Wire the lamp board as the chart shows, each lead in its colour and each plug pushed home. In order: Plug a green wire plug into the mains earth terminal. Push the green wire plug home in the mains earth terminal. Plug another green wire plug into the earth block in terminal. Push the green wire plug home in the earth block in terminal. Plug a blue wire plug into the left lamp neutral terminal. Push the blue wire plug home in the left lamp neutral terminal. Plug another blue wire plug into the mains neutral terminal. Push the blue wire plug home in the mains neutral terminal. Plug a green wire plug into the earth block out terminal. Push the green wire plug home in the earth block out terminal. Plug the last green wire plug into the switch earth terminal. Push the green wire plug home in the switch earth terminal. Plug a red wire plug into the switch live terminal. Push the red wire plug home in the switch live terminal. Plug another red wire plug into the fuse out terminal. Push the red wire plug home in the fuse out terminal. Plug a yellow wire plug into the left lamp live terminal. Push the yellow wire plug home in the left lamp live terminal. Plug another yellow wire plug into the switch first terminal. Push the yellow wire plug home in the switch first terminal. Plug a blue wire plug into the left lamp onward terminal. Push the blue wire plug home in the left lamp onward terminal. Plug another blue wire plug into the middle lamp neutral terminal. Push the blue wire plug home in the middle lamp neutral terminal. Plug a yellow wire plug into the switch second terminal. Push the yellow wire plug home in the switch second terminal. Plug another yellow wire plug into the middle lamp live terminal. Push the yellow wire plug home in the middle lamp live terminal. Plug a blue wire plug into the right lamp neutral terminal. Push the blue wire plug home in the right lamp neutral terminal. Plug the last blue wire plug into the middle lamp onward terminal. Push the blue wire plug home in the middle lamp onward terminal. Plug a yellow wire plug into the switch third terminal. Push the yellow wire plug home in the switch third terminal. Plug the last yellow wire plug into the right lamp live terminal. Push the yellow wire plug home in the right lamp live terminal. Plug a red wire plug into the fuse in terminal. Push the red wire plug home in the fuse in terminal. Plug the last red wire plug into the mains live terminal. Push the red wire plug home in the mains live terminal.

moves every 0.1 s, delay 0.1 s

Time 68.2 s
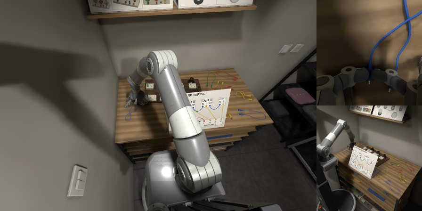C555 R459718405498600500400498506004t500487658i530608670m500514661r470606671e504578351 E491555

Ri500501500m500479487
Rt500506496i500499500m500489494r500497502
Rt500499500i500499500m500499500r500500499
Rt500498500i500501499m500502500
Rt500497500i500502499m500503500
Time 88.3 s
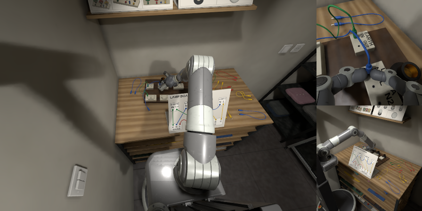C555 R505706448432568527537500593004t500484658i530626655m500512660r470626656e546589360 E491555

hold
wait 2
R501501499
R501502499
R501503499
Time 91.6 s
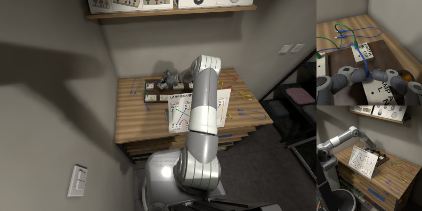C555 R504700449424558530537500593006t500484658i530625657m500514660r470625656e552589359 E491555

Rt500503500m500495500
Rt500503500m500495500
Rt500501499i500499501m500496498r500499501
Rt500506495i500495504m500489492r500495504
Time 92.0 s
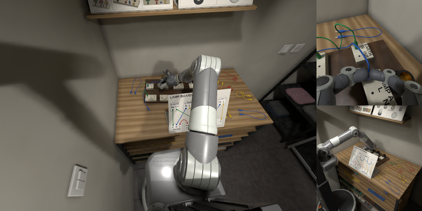C555 R504700449424558530537500593000t500487658i530625657m500510661r470625656e552589359 E491555

Rt500510492i500493506m500482487r500493506
Rt500512492i500493506m500481486r500493506
Rt500513492i500492506m500480487r500492506
R500502500i500492506r500492506
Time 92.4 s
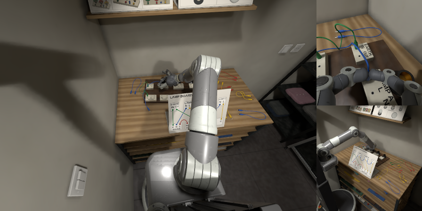C555 R504700449424558530537500593000t500486658i530618663m500509660r470618662e552589359 E491555

R500504500i500492506r500492506
R500506500i500492505r500492505
R500507501i500492505r500492505
R500508500i500493504r500492505
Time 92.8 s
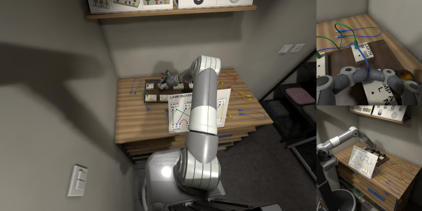C555 R503700449424557530537500593000t500486658i530610669m500509660r470610668e552590360 E491555

R499510500i500493504r500492505
R499512500
R499513500i500495502m500479486r500494503
hold
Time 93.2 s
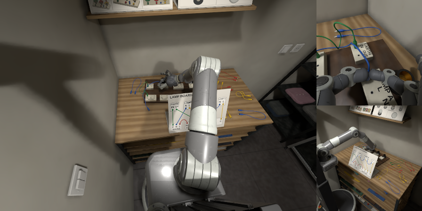C555 R504701450424557531537500593000t500487657i530601674m500510660r470606671e552591360 E491555

Ri500497501r500495503
Ri500496502r500493504
hold
R498512499r500494503
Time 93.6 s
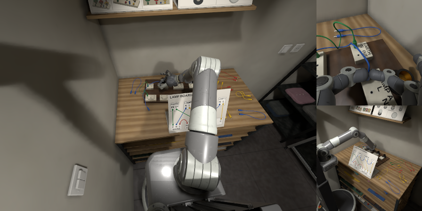C555 R504701450424557531537500593000t500487657i530597675m500510660r470605671e552591360 E491555

hold
hold
R498513498r500493504
R498514497
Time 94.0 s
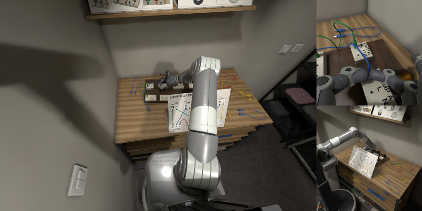C555 R504701450424557531537500593000t500487657i530594677m500510660r470605671e552591360 E491555

R499515497
R500515499
R499512501
R498512503
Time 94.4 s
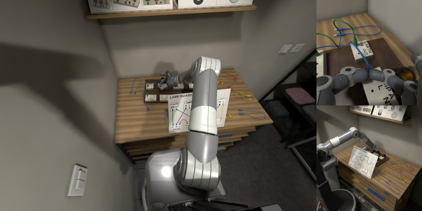C555 R504702450424557531537500593000t500486657i530594677m500509660r470605671e552592361 E491555

R497512502
R496512501
R496512499
R496512498
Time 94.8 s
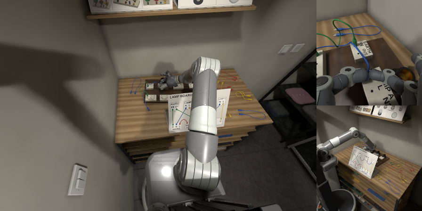C555 R504702450424557531538500593000t500486657i530594677m500509660r470605672e552591361 E491555

R497512499
R497512500
hold
hold
R497506500t500507497m500489494r500497502
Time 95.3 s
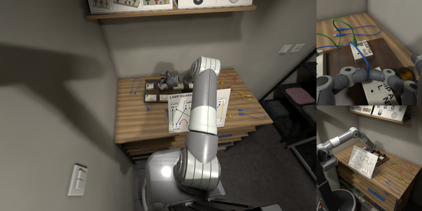C555 R504702450424557531538500593000t500486657i530594677m500509660r470605672e552592361 E491555

R499500499t500499500m500499500r500500501
R505493497t500498500m500501500r500499500
R513485494t500497500m500503500r500500499
R521477491499500497500t500495500m500505500r500499500
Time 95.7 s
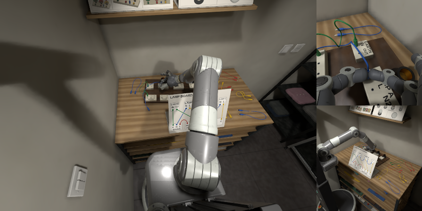C555 R506700448424558530537500593001t500485657i530594677m500509660r470604672e553590359 E491555

R524473490497500494500t500488500i500515492m500514500r500510493
R525464490494499489500t500481502i500522487m500520500r500514491
R523456491490498483500t500479506i500523486m500526508r500515490e468458484
R517455493485498477500t500476516i500516489m500528518r500511491e452465486
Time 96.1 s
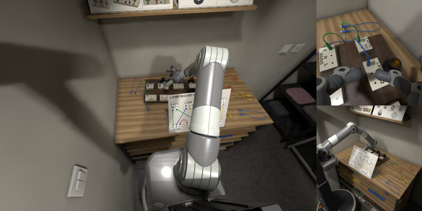C555 R518684443435572525537502593037t500469659i530614666m500529662r470618663e547571352 E491555

R508458495482498473500t500478517i500510492m500522516r500506495
R498458489484501474500t500485512m500513509r500505496
R487460480488505479500i500503497
R467474472493512485500i500504496r500503497
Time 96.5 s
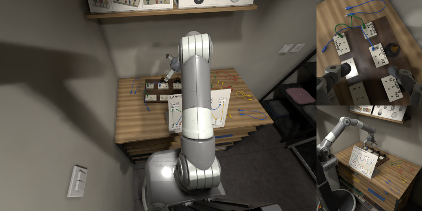C555 R519666437464593508542509590081t500447676i530621660m500551678r470623659e527559344 E491555

R450492470498518489500
R446503472500520491500t500500499r500503497
R450506476499520492500
R453507479498521492500i500505496
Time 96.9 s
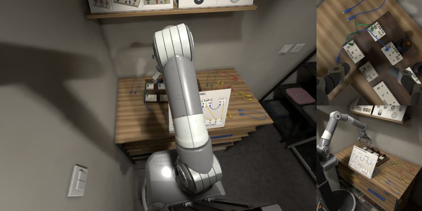C555 R501665427479597513565504576081t500447676i530622660m500551678r470622660e512551333 E491555

R453508480498522491500e447505475
R452510479498523491500i500503497
R450515475497525491500
R455523471496526491500
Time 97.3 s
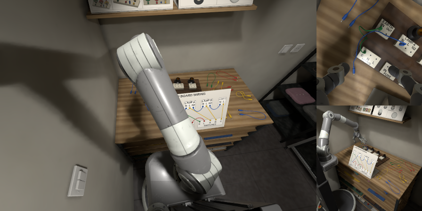C555 R478670415498599514590495544082t500446676i530625656m500551678r470622659e484554319 E491555

R471533467495525492500
R490540465495524493500
R509543467495521494500
R518542472495517496500
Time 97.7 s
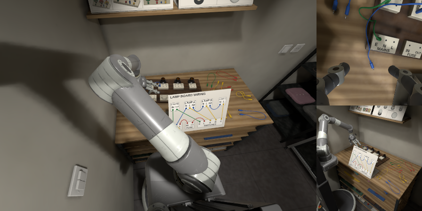C555 R471684402512599506598488513082t500446676i530625656m500551678r470622659e470563314 E491555

R514537482497510498500
R507529491499504499500
R503515496
hold
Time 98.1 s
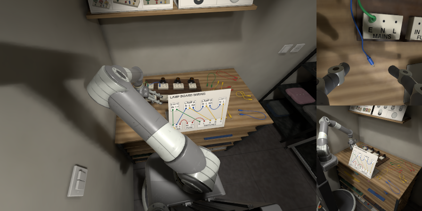C555 R476699395516599500599484500082t500446676i530625656m500551678r470622659e465571315 E491555

hold
hold
R501509498503489500500t500502500m500498500r500502498
R504519497507478501500t500510493m500490492
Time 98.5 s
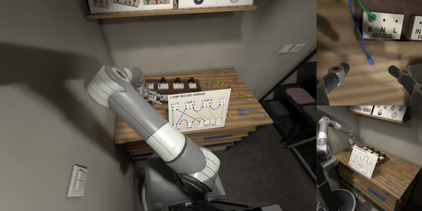C555 R476700395515599502599485503082t500446676i530625656m500551678r470622659e465571315 E491555

R506523496509471502500t500512490m500488489
R507524496510469503500t500512487m500487484r500503497
R505524496508473503500t500512486m500488488
R504524497506480503500t500510490m500489493
